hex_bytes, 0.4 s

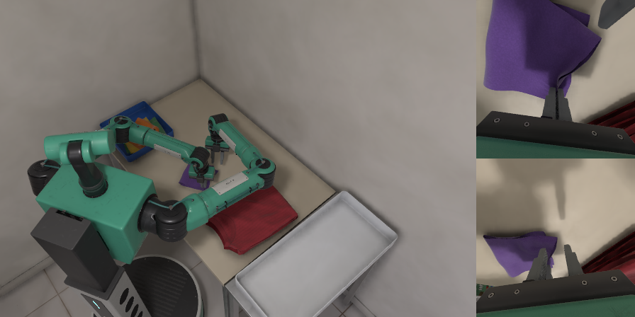R -101 1477 1135, -6 94 -32, 99 0 -17, 31. L -163 1521 1029, 1 100 0, 99 -1 -14, 2. Base. Camera 1543, 0 79 61, 100 0 0

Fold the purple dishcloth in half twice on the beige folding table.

7D67D88C57F98467D2AA0800800800800800800FD5800800800
